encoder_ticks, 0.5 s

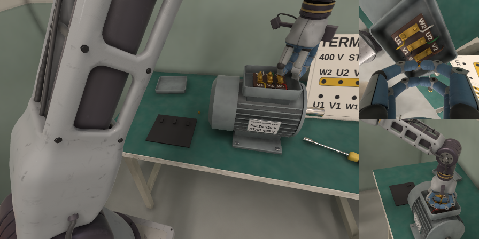R joints 38 30 80 0 70 -8, 797 -374 248, 0 0 -100, 87 -50 0, 4, tips 19 -10 130, 18 11 130, -18 6 129, -18 -6 129. Torso joints 305. Base. Camera 275 -214 535, 70 23 -68, 25 -96 -7
2477,2389,2963,2051,2840,1958,4,19,-10,130,18,11,130,-18,6,129,-18,-6,129,305,0,0,2048

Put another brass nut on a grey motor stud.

2475,2388,2976,2051,2828,1960,0,19,-6,128,18,5,128,-18,3,128,-18,-3,128,305,0,0,2048
